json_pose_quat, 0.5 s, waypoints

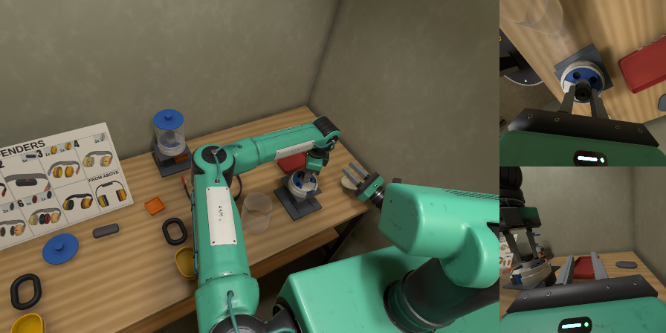R 570 -334 142, 88 45 18, 45 -89 0, 33. L 565 -157 156, 0 0 -100, 88 -47 0, 29. Base. Camera 10 311 995, 58 -26 -77, -29 -95 10
{"right": {"position": [0.570, -0.334, 0.142], "rotation": [0.178, -0.623, -0.149, -0.747], "gripper": 0.033}, "left": {"position": [0.565, -0.157, 0.156], "rotation": [0.002, -0.858, -0.514, 0.000], "gripper": 0.029}, "base": [0.000, 0.000, 0.000]}

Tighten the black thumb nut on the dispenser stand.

{"right": {"position": [0.569, -0.334, 0.142], "rotation": [0.178, -0.623, -0.150, -0.747]}, "left": {"position": [0.565, -0.157, 0.149], "rotation": [-0.001, -0.869, -0.495, 0.002], "gripper": 0.000}}
